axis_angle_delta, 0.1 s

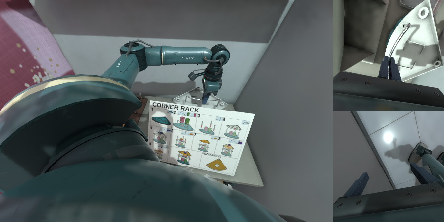R 32 -377 443, 1 -3 -100, -53 85 -3, 110. L 485 279 1025, 0 1 -100, 71 71 0, 4. Base. Head 52 46. Camera 79 63 1383, 43 55 -72, 78 -62 0

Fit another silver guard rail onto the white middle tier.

left position: -0.1 0.0 -0.2; gripper: 0.0
base: 0.0 0.0 0.0
